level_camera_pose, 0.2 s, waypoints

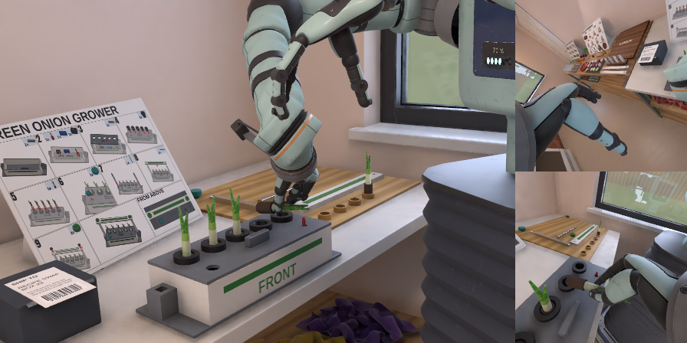R 30 288 909, -37 85 37, 72 1 70, 1, tips 13 29 104, 14 48 106, 6 37 53. L 65 87 622, 0 100 0, 93 0 38, 81, tips 13 10 103, 18 -89 104, 3 -90 105. Base. Camera 421, -1 25 97, 100 5 0
R508572477463585537572501570001t500500500i500500500m500500500 L516522405500600500593500538081t500500500i500500500m500500500 B500500500

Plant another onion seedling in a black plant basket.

R507569478474591532578500563000t501511496i502489496 L516522406500600500593500538081
